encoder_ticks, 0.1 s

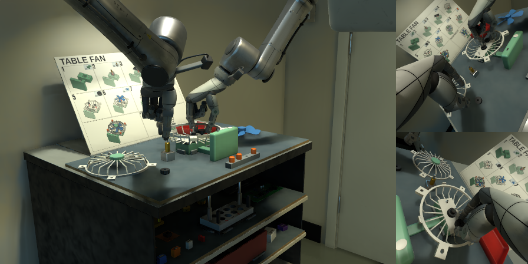R joints 80 39 -124 92 1 -17 105, 631 -62 62, 0 0 -100, 71 70 0, 7, tips 16 33 133, 17 65 135, 7 48 68, -11 45 61. L joints 78 55 -125 125 2 -51 114, 520 145 112, 0 0 -100, -94 35 0, 17, tips 15 -27 134, 16 -74 136, 7 -47 80, -11 -43 71. Torso joints 834. Camera -245 675 346, 75 -62 -25, -64 -77 -2
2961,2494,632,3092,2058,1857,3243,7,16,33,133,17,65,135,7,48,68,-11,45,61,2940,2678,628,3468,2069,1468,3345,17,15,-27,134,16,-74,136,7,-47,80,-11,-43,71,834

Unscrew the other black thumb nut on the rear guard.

2974,2481,614,3123,2087,1760,3330,8,16,33,133,17,66,135,7,48,69,-11,44,62,2940,2678,628,3468,2068,1468,3345,17,14,-27,134,16,-74,136,7,-47,80,-11,-44,70,834
